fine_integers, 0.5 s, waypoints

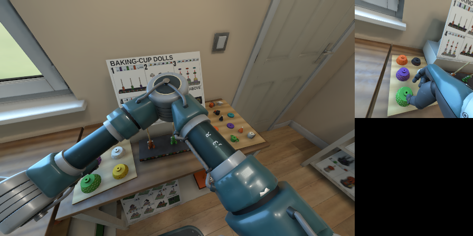R 375 261 866, 11 32 -94, 95 -33 0, 21, tips 15 21 124, 15 72 125, 6 44 74, -10 40 66, -21 39 60. Base. Head -14 43. Camera 133 -20 1282, 71 -18 -68, -25 -97 0
37536,26083,86633,-23744,-16919,-4133,2142,1456,2141,12411,1486,7187,12509,648,4378,7407,-987,4021,6601,-2101,3920,5977,0,0,0,-2508,7519

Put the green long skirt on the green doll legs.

37581,26956,82157,-23728,-16907,-4207,2162,1473,2195,12414,1477,7184,12505,643,4357,7402,-994,3990,6575,-2103,3948,5998,-2,-1,3,-2506,7519
